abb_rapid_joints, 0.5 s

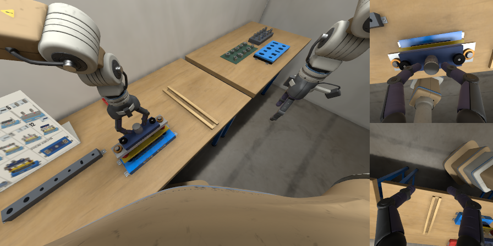R joints 136 58 -130 117 -79 19 7, 330 -400 235, 0 0 -100, -71 71 0, 68, tips 0 -43 146, 0 42 147. L joints 119 12 -117 107 -62 20 -56, 359 131 201, 0 0 -100, 50 -87 0, 41, tips 0 29 146, 0 -29 147. Torso joints 541. Base. Head -9 56. Camera 89 -12 597, 55 -8 -83, -15 -99 0
T_ROB_R: MoveAbsJ [135.7,58.1,-130.2,116.9,-79.5,19.4,7.4], vmax, fine, tool0;
T_ROB_R: g_MoveTo 67.8;
T_ROB_R: Set_thumb [0.0,-42.5,145.6];
T_ROB_R: Set_index [0.0,41.9,146.5];
T_ROB_L: MoveAbsJ [119.2,11.5,-117.1,107.4,-61.6,20.5,-55.8], vmax, fine, tool0;
T_ROB_L: g_MoveTo 41.2;
T_ROB_L: Set_thumb [0.0,28.8,145.7];
T_ROB_L: Set_index [0.0,-29.0,146.7];
Set_torso [540.7];
Set_base [0.0,0.0,0.0];
Set_head [-8.7,56.3];

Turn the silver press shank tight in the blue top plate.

T_ROB_R: g_MoveTo 67.4;
T_ROB_R: Set_thumb [0.0,-43.1,145.6];
T_ROB_R: Set_index [0.0,41.5,146.5];
T_ROB_L: MoveAbsJ [114.6,13.2,-110.5,106.3,-69.2,18.1,6.5], vmax, fine, tool0;
T_ROB_L: Set_thumb [0.0,28.7,145.6];
T_ROB_L: Set_index [0.0,-29.4,146.7];
Set_base [-0.1,-0.1,0.0];
